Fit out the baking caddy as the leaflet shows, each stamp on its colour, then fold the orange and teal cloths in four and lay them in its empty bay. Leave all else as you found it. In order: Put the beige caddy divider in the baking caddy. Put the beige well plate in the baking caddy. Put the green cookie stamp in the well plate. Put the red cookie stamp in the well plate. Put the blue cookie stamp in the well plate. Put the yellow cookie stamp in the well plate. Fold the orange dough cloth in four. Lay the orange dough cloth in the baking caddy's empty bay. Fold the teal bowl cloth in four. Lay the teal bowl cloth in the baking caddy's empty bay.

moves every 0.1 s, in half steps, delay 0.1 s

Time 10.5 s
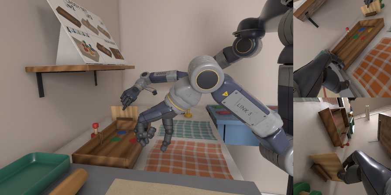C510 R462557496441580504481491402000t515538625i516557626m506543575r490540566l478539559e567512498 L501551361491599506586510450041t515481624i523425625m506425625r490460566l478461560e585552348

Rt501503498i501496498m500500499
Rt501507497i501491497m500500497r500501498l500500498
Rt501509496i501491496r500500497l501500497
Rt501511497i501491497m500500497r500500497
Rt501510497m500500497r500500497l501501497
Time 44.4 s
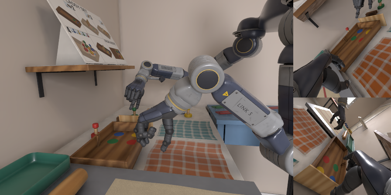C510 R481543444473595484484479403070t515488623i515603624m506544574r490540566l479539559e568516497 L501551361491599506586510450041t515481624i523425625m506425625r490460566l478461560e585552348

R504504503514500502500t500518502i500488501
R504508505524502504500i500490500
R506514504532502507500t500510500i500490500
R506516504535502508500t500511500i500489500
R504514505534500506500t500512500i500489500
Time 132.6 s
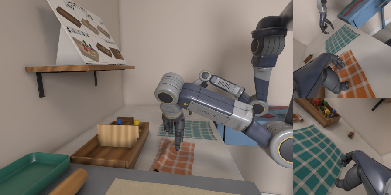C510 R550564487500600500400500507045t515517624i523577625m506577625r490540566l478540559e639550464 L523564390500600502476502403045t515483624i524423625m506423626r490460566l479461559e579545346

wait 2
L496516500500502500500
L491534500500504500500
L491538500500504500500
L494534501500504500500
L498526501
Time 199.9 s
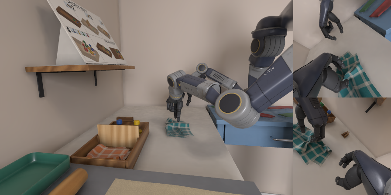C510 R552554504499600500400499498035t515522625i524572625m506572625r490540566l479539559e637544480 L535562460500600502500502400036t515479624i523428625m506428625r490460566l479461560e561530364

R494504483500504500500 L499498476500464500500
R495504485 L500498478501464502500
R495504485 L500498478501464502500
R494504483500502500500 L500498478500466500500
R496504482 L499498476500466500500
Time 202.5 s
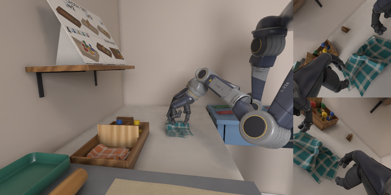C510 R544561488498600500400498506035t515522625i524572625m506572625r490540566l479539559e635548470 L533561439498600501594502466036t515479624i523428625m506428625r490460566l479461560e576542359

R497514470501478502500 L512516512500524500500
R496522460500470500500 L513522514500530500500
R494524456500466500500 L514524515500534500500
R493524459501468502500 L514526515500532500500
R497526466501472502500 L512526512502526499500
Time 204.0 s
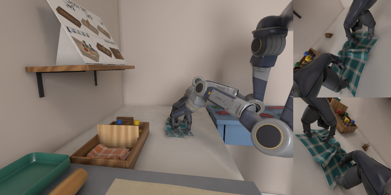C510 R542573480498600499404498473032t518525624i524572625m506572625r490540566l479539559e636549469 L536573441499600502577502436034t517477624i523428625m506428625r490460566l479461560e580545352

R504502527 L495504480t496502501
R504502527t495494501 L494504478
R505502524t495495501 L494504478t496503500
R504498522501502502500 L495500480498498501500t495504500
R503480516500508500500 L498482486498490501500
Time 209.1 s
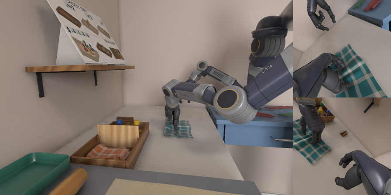C510 R555551512500600500400500495035t515521625i524572625m506572625r490540566l479539559e638541486 L533573463500600501484501401044t515485624i523425625m506426625r490460566l479461560e561527369

Lt500495500i500505500m500505500
Lt500494500i500505500m500505500
Li500505500m500505500
Lt500494500i500505500m500505500
Lt501493500i500505500m500505500
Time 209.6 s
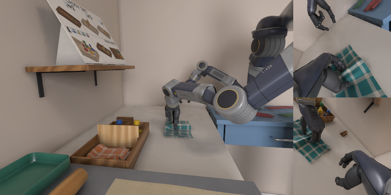C510 R555551512500600500400500495035t515521625i524572625m506572625r490540566l479539559e638541486 L533573463500600501484501401033t514482625i523434625m506434625r490460566l479461560e561527369

Li500505500m500505500
Lt501493500i500506500m500505500
Lt500492500i500506500m500505500
Lt500492500i500506500m500505500
Lt500491499i500506500m500505500
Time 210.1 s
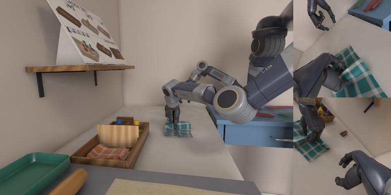C510 R555551512500600500400500495035t515521625i524572625m506572625r490540566l479539559e638541486 L533573464500600501484501401020t515477625i523442626m506442625r490460566l479461560e560527369

Lt501491499i500506500m500505500
Lt501491499i500507499m500506499
Li500507499m500506500
L503506496t500493500i500505499m500505500
Lt500497500i500502500m500501500
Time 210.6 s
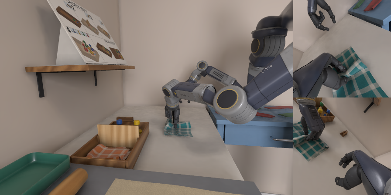C510 R555551512500600500400500495035t515521625i524572625m506572625r490540566l479539559e638541486 L533573464500600502484502401005t515470625i524450626m506449625r490460566l479461560e561527369

Lt501489498i499504499m499504498r500500499l500500499
Lt502481495i497508497m499508496r500500497l501500497
Lt503478493i497509496m499510495
Lr500500497l501499497
L503498496t503479493i497509496r500500497l501499497
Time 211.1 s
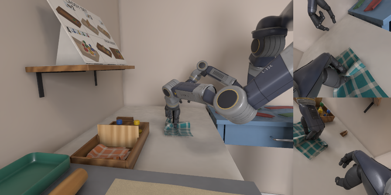C510 R555551512500600500400500495035t515521625i524572625m506572625r490540566l479539559e638541486 L533573464500600502484502401000t514467625i524452625m507451625r490460563l479461557e561527369

L503488496
L501472497r500500497l500500498e489490496
L501460497r500499497l500500498
L503464496l500500498
L503476496r500499498l500499498
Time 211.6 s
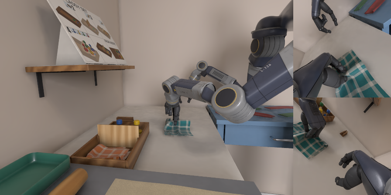C510 R555551512500600500400500495035t515521625i524572625m506572625r490540566l479539559e638541486 L533567463501600502484502401000t515467625i524452625m507451625r490460559l479460553e559525368

L502486499r500499498
hold
L501498497r500499499l500499499
Lr500499499
hold
Lr499499499
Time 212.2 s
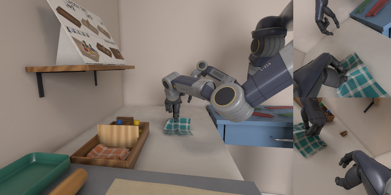C510 R555551512500600500400500495035t515521625i524572625m506572625r490540566l479539559e638541486 L533565463501600502484502401000t515467625i524452625m507451625r490458556l478458551e558525368

L502496499
L502484499
L501468497
L501446497
L501426497
L501418497500494500500
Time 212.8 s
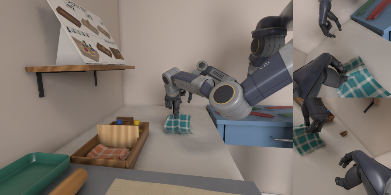C510 R555551512500600500400500495035t515521625i524572625m506572625r490540566l479539559e638541486 L533556464500600502484502401000t515467625i524452625m507451625r489457556l478458551e556521369

L502422495500486500500
L498434487500478500500
L495446476500470500500
L488466457500466500500e492508466
L482484440500464500500
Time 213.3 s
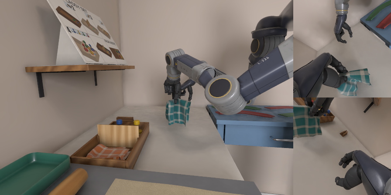C510 R555551512500600500400500495035t515521625i524572625m506572625r490540566l479539559e638541486 L532538460500600502504502400000t514466625i524452625m507451625r489457556l478458551e553520365

L478492431500464500500
L479496428500466500500
L479496428500466500500
L479496428500466500500
L476494427498466501500
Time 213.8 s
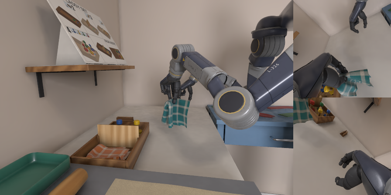C510 R555551512500600500400500495035t515521625i524572625m506572625r490540566l479539559e638541486 L525536441499600503537503407000t514466625i524452625m507451625r489457556l478458551e556528352

L476494427498464501500
L477496429500464500500
L479496428500466500500
L478494426498466501500e511512468
L476494427498464501500e510510471
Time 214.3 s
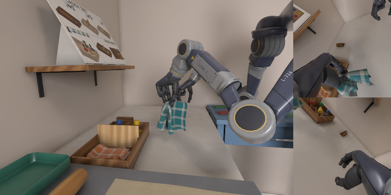C510 R555551512500600500400500495035t515521625i524572625m506572625r490540566l479539559e638541486 L519535421498600502566503425000t514466625i524452625m507451625r489457556l478458551e560533343

L477496429500464500500e513510476
L477496429500466500500
L475496430500468500500
L471498436498470501500
L466504443498472501500
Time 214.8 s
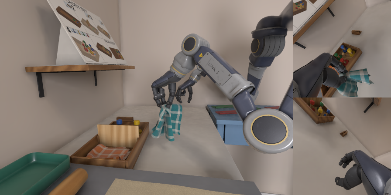C510 R555551512500600500400500495035t515521625i524572625m506572625r490540566l479539559e638541486 L511534402497600502587503450000t514466625i524452625m507451625r489457556l478458551e564536337

L461508448500474500500
L461508450500478500500
L461508450500478500500
L461506450500478500500
L463506456500480500500
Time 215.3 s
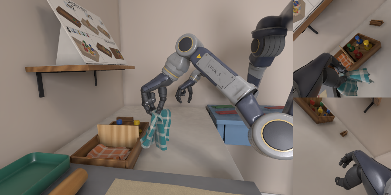C510 R555551512500600500400500495035t515521625i524572625m506572625r490540566l479539559e638541486 L500536388497600501596503472000t514466625i524453625m507451625r489457556l478458551e565536334

L473506466499484503500
L482504476499490503500
hold
L500498496500498500500
hold
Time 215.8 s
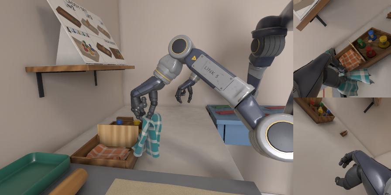C510 R555551512500600500400500495035t515521625i524572625m506572625r490540566l479539559e638541486 L494537382496600500598504482000t514466625i524453625m507451625r489457556l478458551e565536333

hold
hold
hold
L501500497
hold
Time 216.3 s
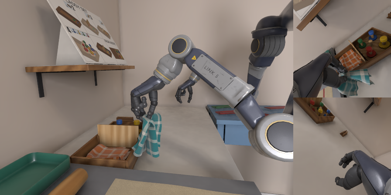C510 R555551512500600500400500495035t515521625i524572625m506572625r490540566l479539559e638541486 L494537382497600500598504482000t514466625i524453625m507451625r489457556l478458551e565536334

hold
hold
hold
hold
hold
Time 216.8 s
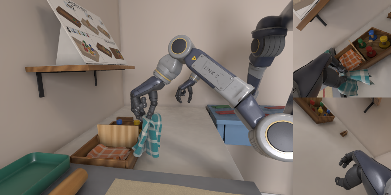C510 R555551512500600500400500495035t515521625i524572625m506572625r490540566l479539559e638541486 L494538382497600500598503482000t514466625i524453625m507451625r489457556l478458551e565536333

hold
hold
hold
hold
hold
hold
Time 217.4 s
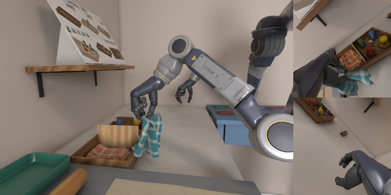C510 R555551512500600500400500495035t515521625i524572625m506572625r490540566l479539559e638541486 L494538382497600500598503482000t514466625i524453625m507451625r489457556l478458551e565536333

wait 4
L495506498502500504500
L486518498502500508500
L474530497502500513500
L462538496503500516500e522514491
L455542499505500520500
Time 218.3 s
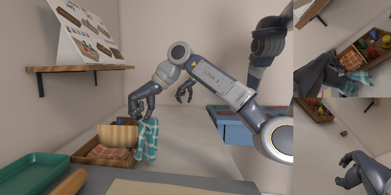C510 R555551512500600500400500495035t515521625i524572625m506572625r490540566l479539559e638541486 L489543382490599502598510482000t514466625i524453625m507451625r489457556l478458551e569539332

L453542505504500522500
L454538506503500521500
L455534508505500520500
L457530507504500518500
L459528507504500518500
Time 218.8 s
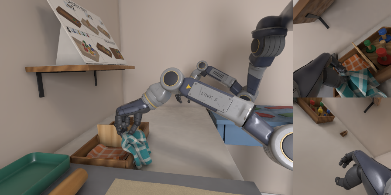C510 R555551512500600500400500495035t515521625i524572625m506572625r490540566l479539559e638541486 L475553383472596505594528483000t514466625i524453625m507451626r489457556l478458551e573542333

L459526507503500516500
L461524506502500514500
L462520505502500513500
L465516506503500510500
L465514506502500508500
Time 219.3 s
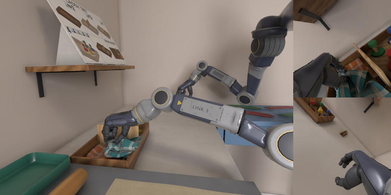C510 R555551512500600500400500495035t515521625i524572625m506572625r490540566l479539559e638541486 L464560386461592507590540483000t514466625i524453625m507451626r489457556l478458551e571541335

L466514503502500508500
L467514505502500508500
L469512504501500506500
L478508504503500505500
L485506501
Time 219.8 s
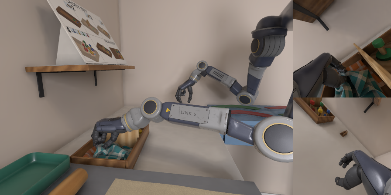C510 R555551512500600500400500495035t515521625i524572625m506572625r490540566l479539559e638541486 L454564387455589508587546483000t514466625i524453625m507451626r489457556l478458551e567538338

hold
L499500498
hold
hold
L504488498499500503500
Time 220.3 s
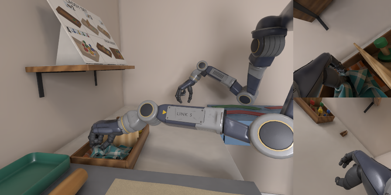C510 R555551512500600500400500495035t515521625i524572625m506572625r490540566l479539559e638541486 L452565388454588509587547484000t514466625i524453625m507451626r489457556l478458551e566537338

L507476497e500500491
L512464497502500504500e501500488
L513452496503500505500
L513444496501500506500
L513438496501500506500
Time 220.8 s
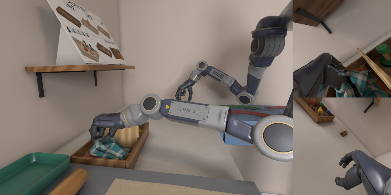C510 R555551512500600500400500495035t515521625i524572625m506572625r490540566l479539559e638541486 L454556387451587509585550484000t514466625i524453625m507451626r489457556l478458551e567538336

L512432497502500508500
L508432498503500510500
L500436500503500510500
L489444501501500511500
L473456504501500511500
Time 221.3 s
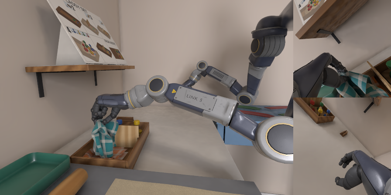C510 R555551512500600500400500495035t515521625i524572625m506572625r490540566l479539559e638541486 L455538387444582510581557485000t514466625i524453625m507451626r489457556l478458551e566537335

L461466506503500510500
L454476506503500510500
L452482507502500508500e467470509
L452492507501500506500e466468512
L454498506
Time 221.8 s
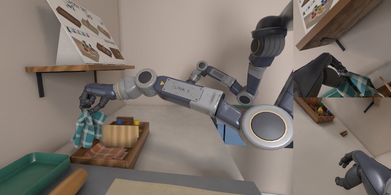C510 R555551512500600500400500495035t515521625i524572625m506572625r490540566l479539559e638541486 L443531389437577511576564486000t514466625i524453625m507451626r489457556l478458551e557529338

L459502507
L461502506
L469502504
L481500502
L493500499
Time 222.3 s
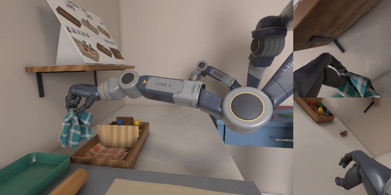C510 R555551512500600500400500495035t515521625i524572625m506572625r490540566l479539559e638541486 L432532391437577512575564486000t514466625i524453625m507451626r489457556l478458551e551523343

hold
hold
hold
hold
hold
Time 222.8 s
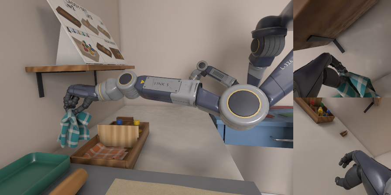C510 R555551512500600500400500495035t515521625i524572625m506572625r490540566l479539559e638541486 L431532392437576511575564486000t514466625i524453625m507451626r489457556l478458551e551522343

hold
hold
hold
hold
hold
L504506498
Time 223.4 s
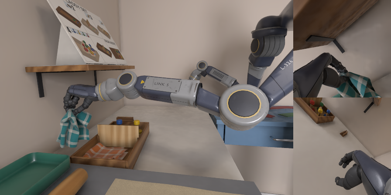C510 R555551512500600500400500495035t515521625i524572625m506572625r490540566l479539559e638541486 L431532392437576511575564486000t514466625i524453625m507451626r489457556l478458551e551522343

L505516497501500497500
L509530496
L513538496499500498500
L518542496500500496500
L522540494499500494500
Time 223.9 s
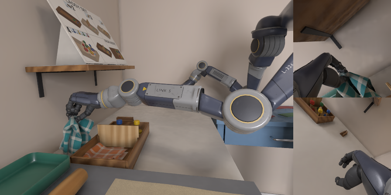C510 R555551512500600500400500495035t515521625i524572625m506572625r490540566l479539559e638541486 L434541391439578512577562486000t514466625i524453625m507451626r489457556l478458551e554526343

L530534492498498492500
L540530492497500490500
L545528492497500490500
L544526490499500489500
L545524492499500489500e521518479
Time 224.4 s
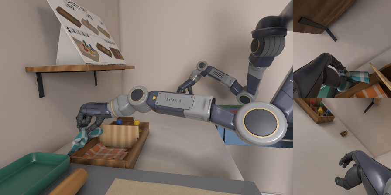C510 R555551512500600500400500495035t515521625i524572625m506572625r490540566l479539559e638541486 L444550389446584510582555485000t514466625i524453625m507451626r489457556l478458551e560533340

L544524490498500487500e519516480
L544524490497500488500
L544522490497500488500
L542520491498500487500
L540518492499500489500
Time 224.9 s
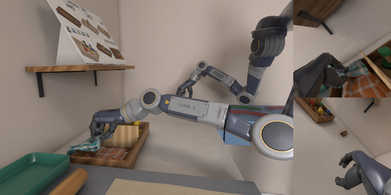C510 R555551512500600500400500495035t515521625i524572625m506572625r490540566l479539559e638541486 L456557387455589508588545484000t514466625i524453625m507451626r489457556l478458551e567538336

L540516492499500489500
L538514491497500490500
L534512492498500492500
L534514492498500492500
L534512492498500492500
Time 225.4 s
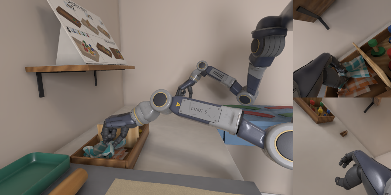C510 R555551512500600500400500495035t515521625i524572625m506572625r490540566l479539559e638541486 L467561385463593506591537484000t514466625i524453625m507451626r489457556l478458551e573542334

L532512493498500492500
L524508495499502494500
L516504497500500496500
L507502497
L504500498
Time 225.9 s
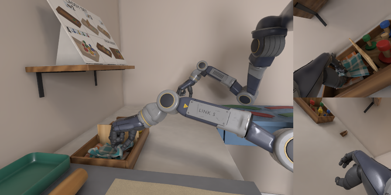C510 R555551512500600500400500495035t515521625i524572625m506572625r490540566l479539559e638541486 L472564384468594506593533483000t514466625i524453625m507451626r489457556l478458551e577544334

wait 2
Lt503481493
L502496499t502490496i499499500m499500498r500501502l500501501
Lt501507499i502483502m500483500r501502506l501502505
Lt501519500i500472501m500473501l500501506
L501498497t501523501i500473500m499477500r500501504l501501507
L501496497t500515501i499483499m499484500r500500502
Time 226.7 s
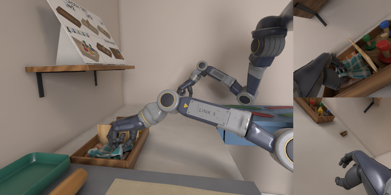C510 R555551512500600500400500495035t515521625i524572625m506572625r490540566l479539559e638541486 L472563384468595506593533483030t515476624i525432626m507431626r490459561l478460556e577544334

L501496497498500496500i499493499m499493499r500500502l501501503
L502494499499500494500t500502500m500497500r500500502
L502492499498502492500r500500502
L504492498498502492500r500500502
L506488499498500492500r500500502
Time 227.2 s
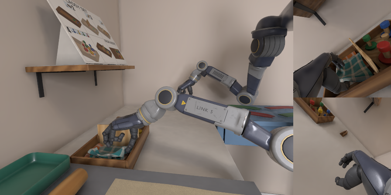C510 R555551512500600500400500495035t515521625i524572625m506572625r490540566l479539559e638541486 L472562384473596505594528482050t515486625i524421625m506421625r490460564l479461560e574542334

L510478497498500492500
L515468495499500494500
L522460494500500496500e491492491
L534450492500500496500
L546444489
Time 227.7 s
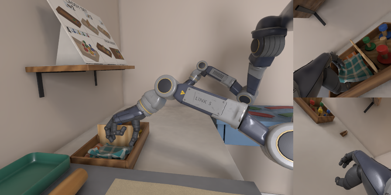C510 R555551512500600500400500495035t515521625i524572625m506572625r490540566l479539559e638541486 L477554383478598504596522482050t515486625i524421625m506421625r490460566l479461560e572540333

L556446482
L564448471499500498500
L574458456
L580468444500500496500
L582474440499500494500
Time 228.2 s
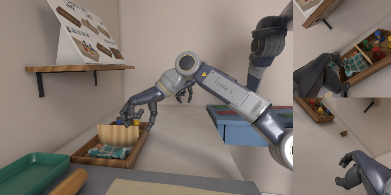C510 R555551512500600500400500495035t515521625i524572625m506572625r490540566l479539559e638541486 L492542377479598504596521482050t515486625i524421625m506421625r490460566l479461560e577543331

L579476442
L561482455e533512491
L541488469500500496500e518506491
L521496483
L506500495499500498500
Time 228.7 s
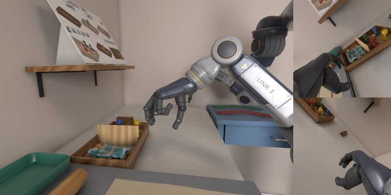C510 R555551512500600500400500495035t515521625i524572625m506572625r490540566l479539559e638540486 L510536364482598503597518482050t515486625i524421625m506421625r490460566l479461560e589548329

hold
hold
hold
hold
hold
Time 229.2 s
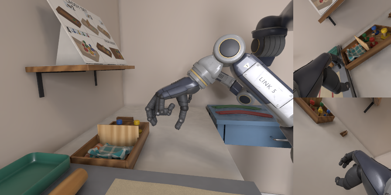C510 R555551512500600500400500495035t515521625i524572625m506572625r490540566l479539559e638541486 L510536364483598503597517482050t515486625i524421625m506421625r490460566l479461560e588548329

hold
hold
hold
hold
hold
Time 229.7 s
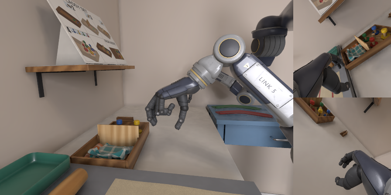C510 R555551512500600500400500495035t515521625i524572625m506572625r490540566l479539559e638541486 L510536364483598503597517482050t515486625i524421625m506421625r490460566l479461560e588548329

done
